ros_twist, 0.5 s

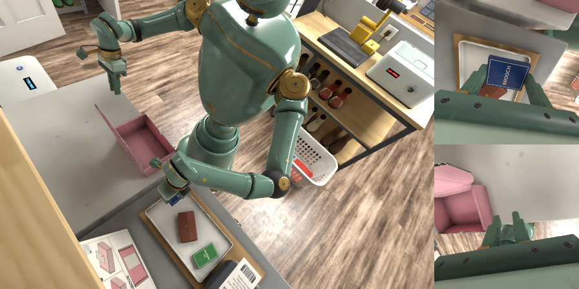R 477 -221 144, 21 24 -95, 2 -97 -24, 22. L 525 227 85, 1 -1 -100, -100 -3 -1, 69. Base. Camera 672 372 785, -47 -24 -85, -72 66 22

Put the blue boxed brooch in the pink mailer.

right_twist: {linear: {x: 0.000, y: 0.000, z: 0.000}, angular: {x: 0.00, y: 0.00, z: 0.00}}
right_gripper: {position: 0.022}
left_twist: {linear: {x: -0.049, y: -0.062, z: 0.056}, angular: {x: -0.07, y: -0.07, z: 1.22}}
left_gripper: {position: 0.062}
cmd_vel: {linear: {x: 0.000, y: 0.000}, angular: {z: 0.000}}
